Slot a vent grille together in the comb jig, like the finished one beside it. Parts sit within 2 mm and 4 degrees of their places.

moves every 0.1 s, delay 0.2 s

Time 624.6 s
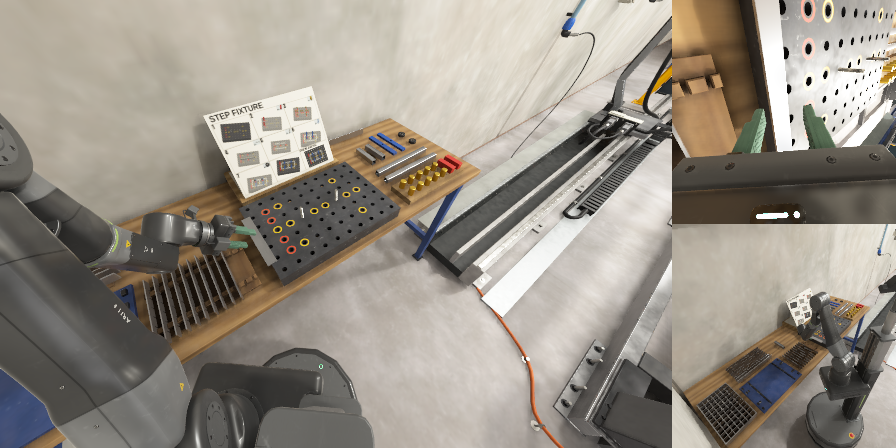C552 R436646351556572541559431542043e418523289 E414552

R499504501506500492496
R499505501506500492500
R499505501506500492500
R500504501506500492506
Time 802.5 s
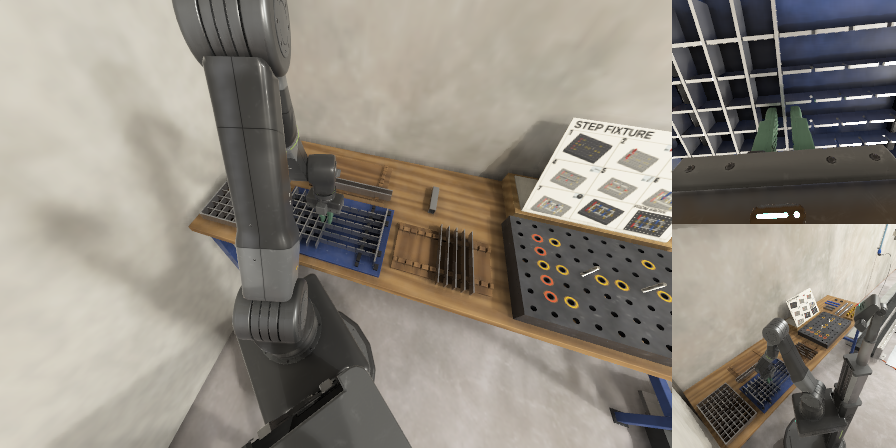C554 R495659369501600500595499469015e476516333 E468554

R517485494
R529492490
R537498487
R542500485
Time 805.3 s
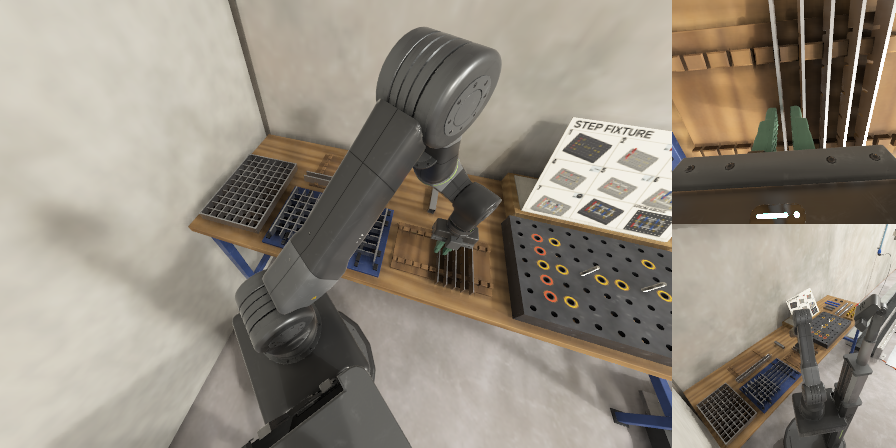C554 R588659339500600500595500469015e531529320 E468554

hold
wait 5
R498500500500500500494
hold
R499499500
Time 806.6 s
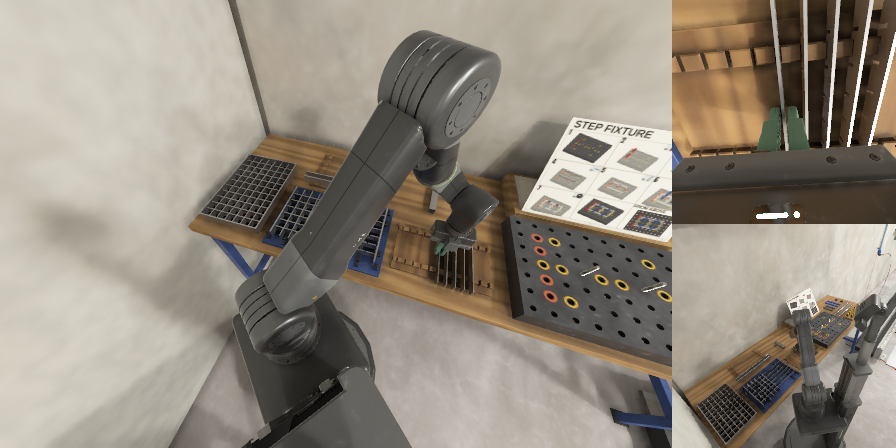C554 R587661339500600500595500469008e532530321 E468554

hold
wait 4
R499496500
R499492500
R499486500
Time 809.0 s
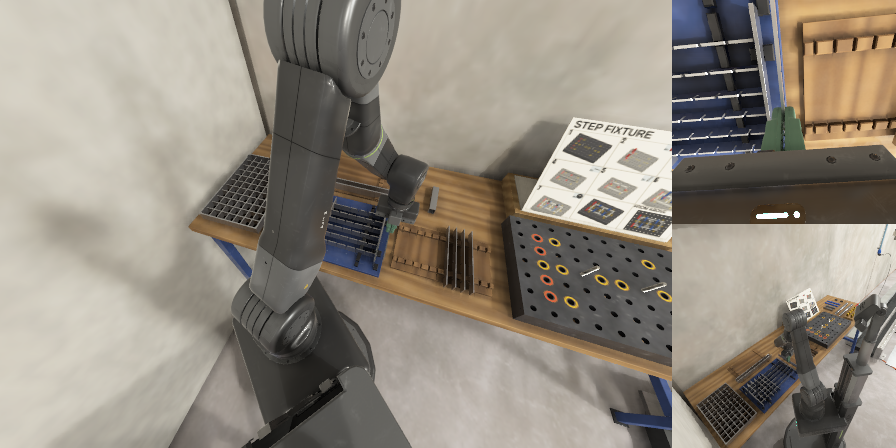C554 R545649353500600500595500469002e501514321 E468554

R455500514
R455500514
R455499514
R459499512
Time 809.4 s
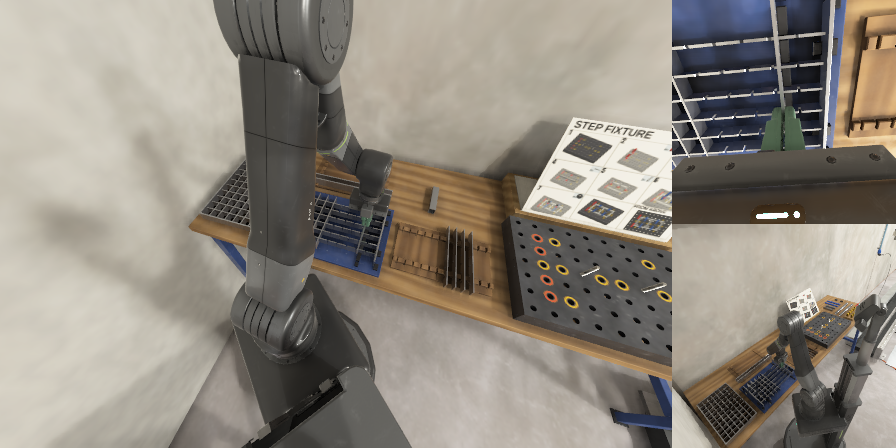C554 R526649359500600500595500469002e491512322 E468554

R465500511
R474501509
R481502506500500500500
R489504503
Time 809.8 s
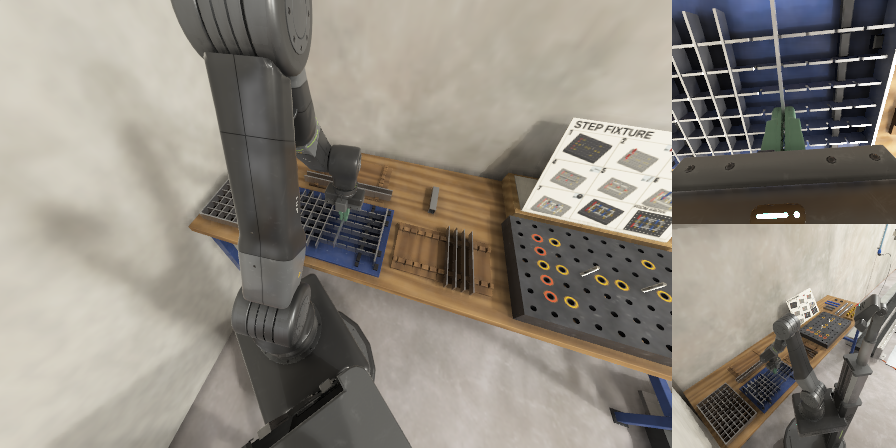C554 R508649365500600500595500469002e483512323 E468554

R494507500
R498508499
R499507499
hold
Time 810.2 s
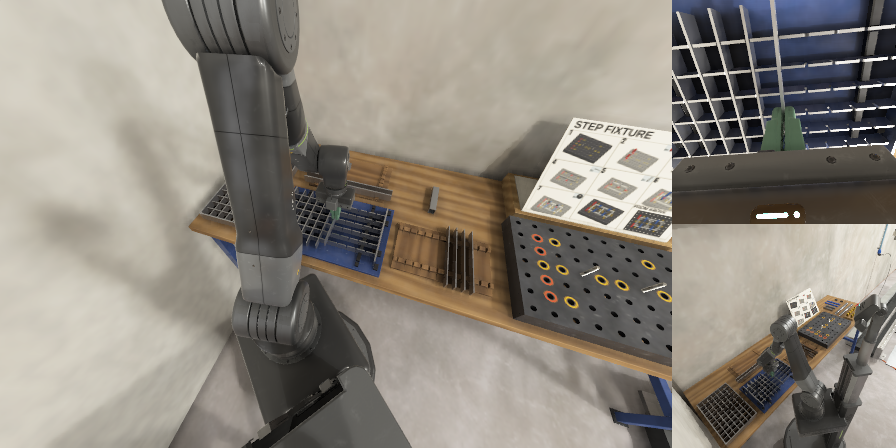C554 R503651367500600500595500469002e480512325 E468554

hold
hold
hold
hold
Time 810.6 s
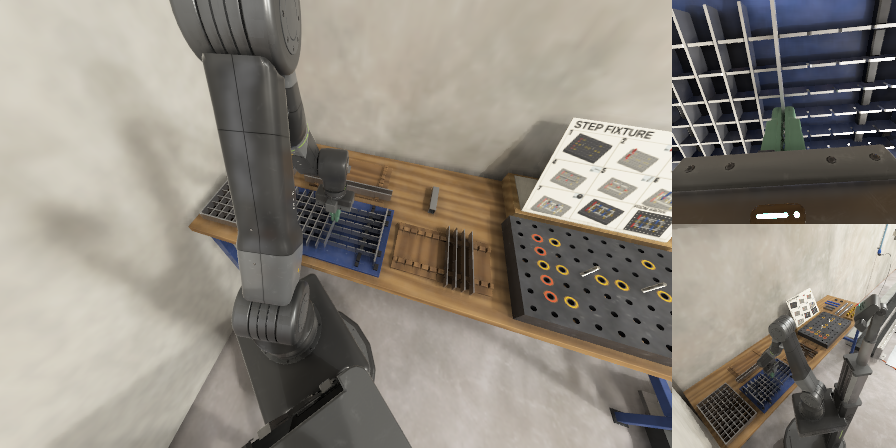C554 R503653366500600500595500469002e480513327 E468554

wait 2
R500501499
R500503499
R499504499
R499505500
R499506500
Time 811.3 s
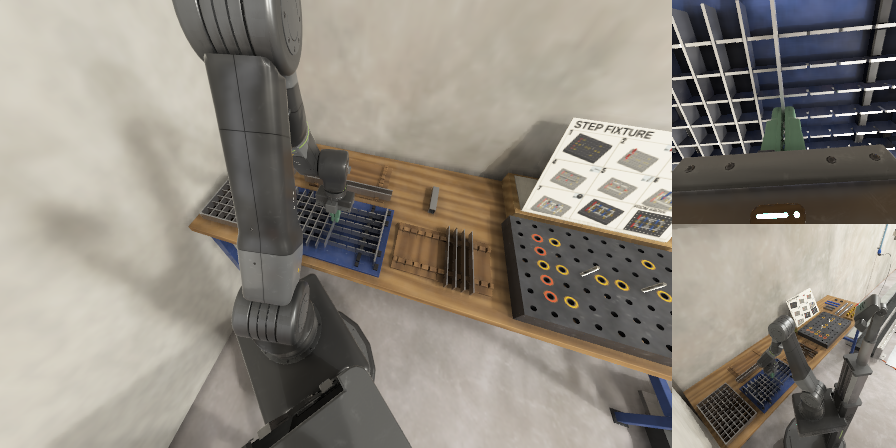C554 R503654366500600500595500469002e480514328 E468554

R500506499
R500505499
R499505499
R499504499
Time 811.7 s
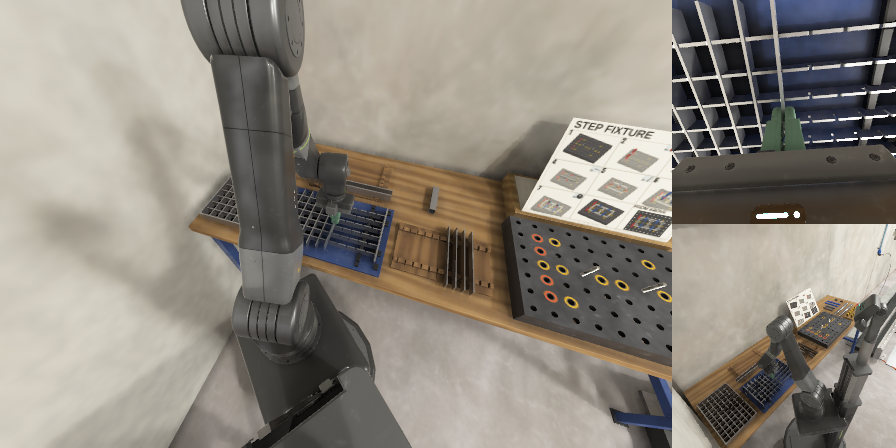C554 R503656366500600500595500469002e481515330 E468554

R500504499
R500504499
R500505500
R499504500
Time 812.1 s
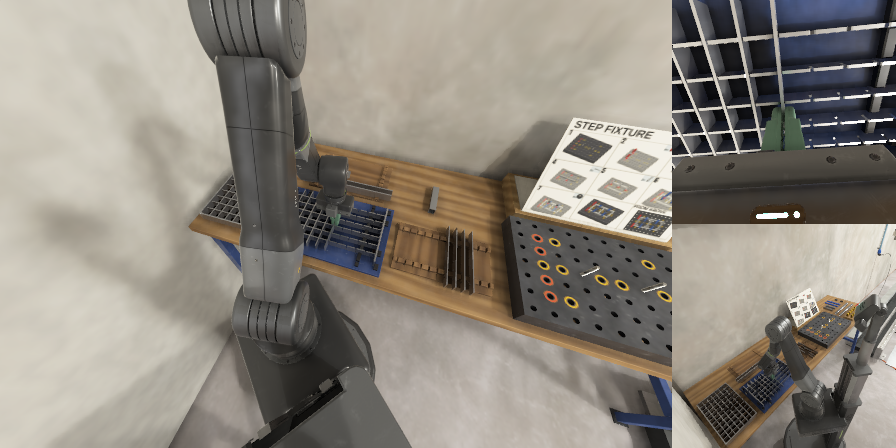C554 R503658366500600500595500469002e481516332 E468554

R499503500
hold
R500501499
hold
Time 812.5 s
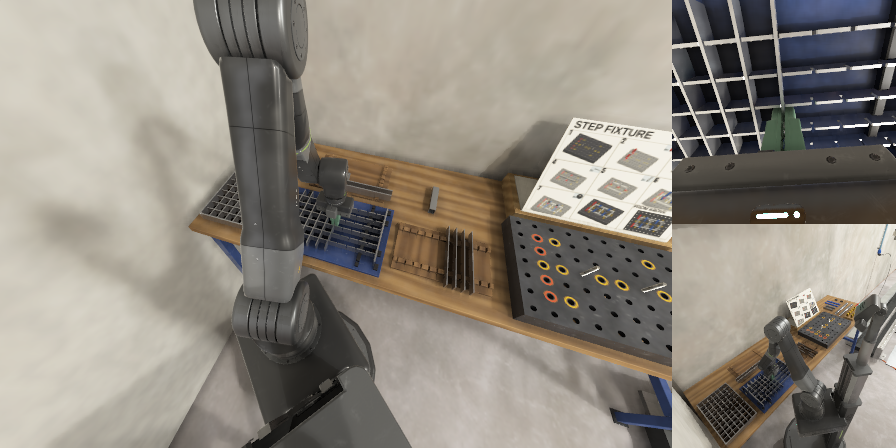C554 R503660367500600500595500469002e481517334 E468554

hold
R500501499500500500515
R500501499500500500513
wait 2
R499501499
R499500499
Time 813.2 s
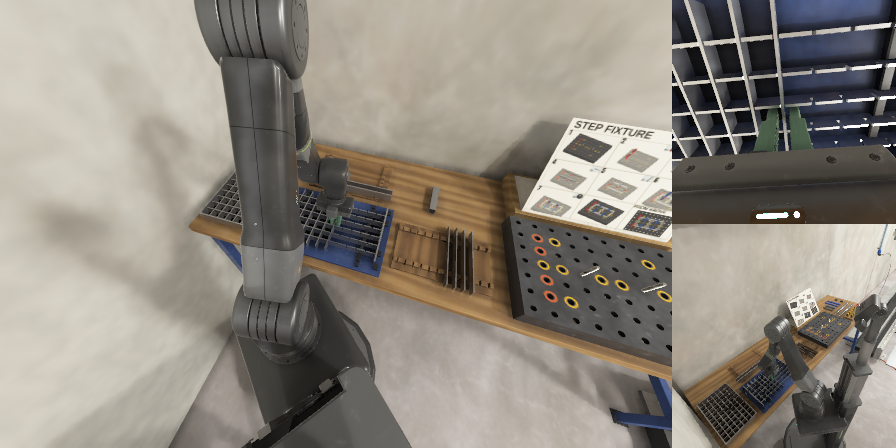C554 R503660367500600500595500469017e482517334 E468554

hold
hold
R500496499
R500491499
R500485499
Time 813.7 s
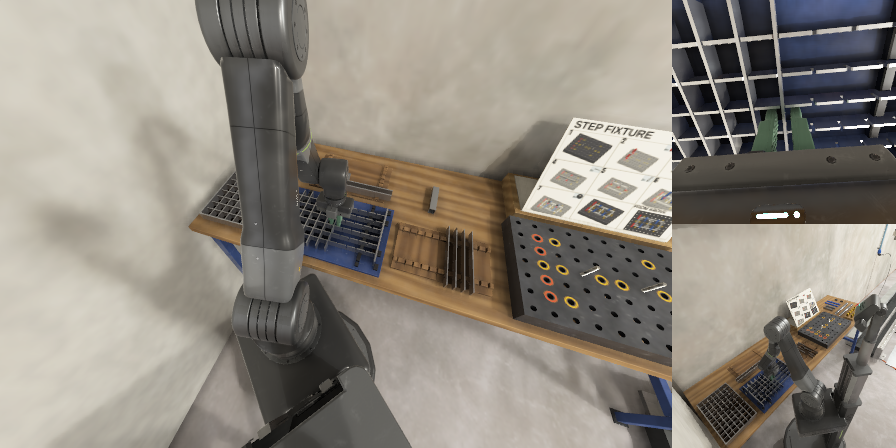C554 R503660366500600500595500469015e481517335 E468554

R501480499
R507480496
R516484493
R527491490
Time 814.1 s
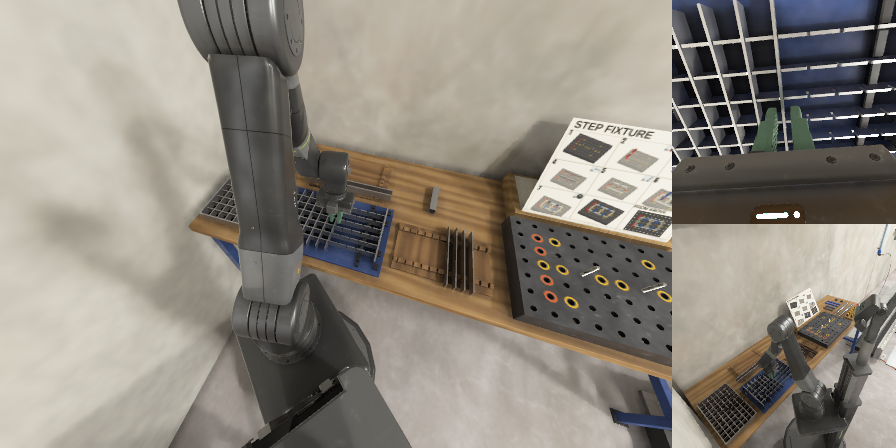C554 R504653366500600500595500469015e481514329 E468554

R536497487
R541500485
R543500485
R544500485
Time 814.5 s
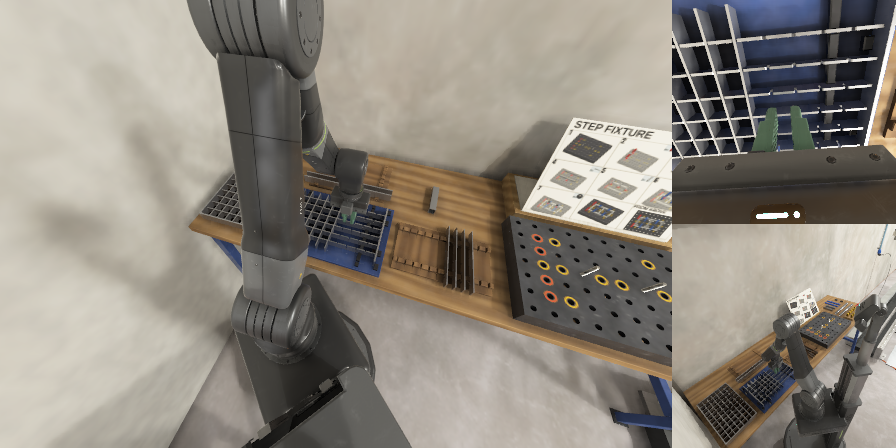C554 R516650362500600500595500469015e486512324 E468554

R545500485
R545500485
R545500485
R545500485
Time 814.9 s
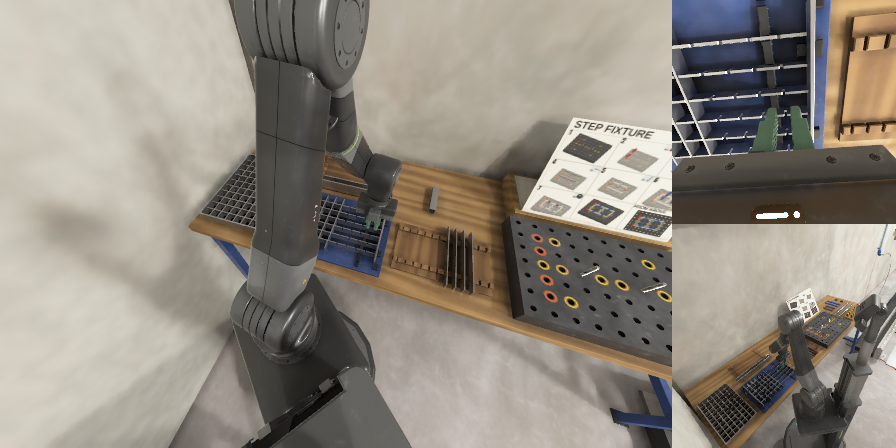C554 R535650356499600500595501469015e496514323 E468554

R544500485
R544500485
R544501485
R543501484
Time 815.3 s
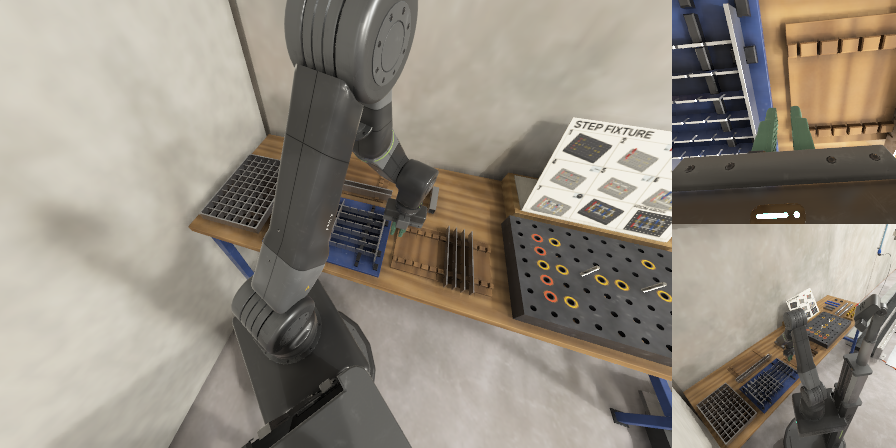C554 R555651350499600500595501469015e507516321 E468554

R543500484
R544499484
R544499485
R540500487
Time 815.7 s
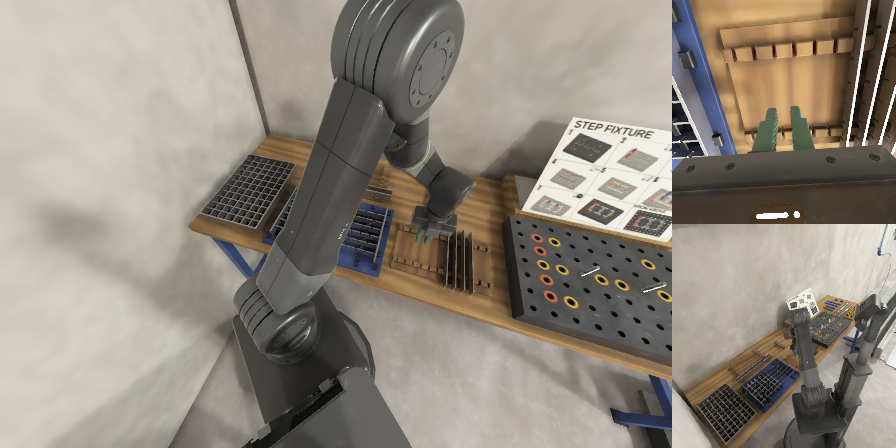C554 R574651343500600500595500469015e518520320 E468554

R534501489
R525504492
R516507494
R507511497
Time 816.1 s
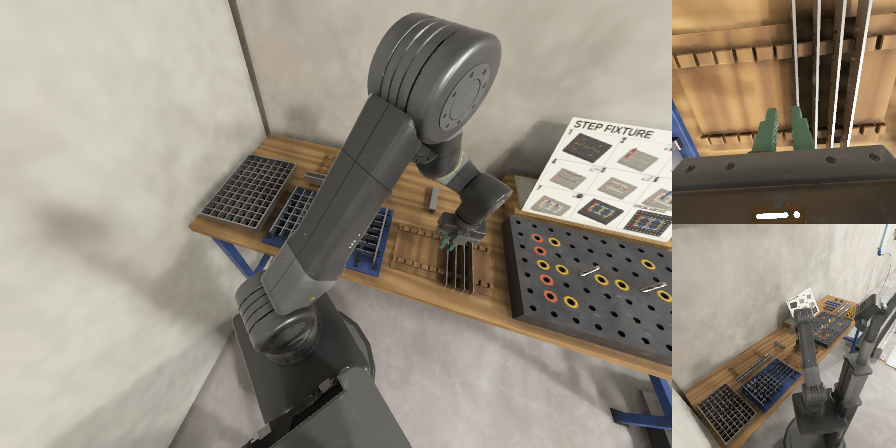C554 R590651338500600500595500469015e528525318 E468554

R502515499
R499514500
R498511500
R498509500
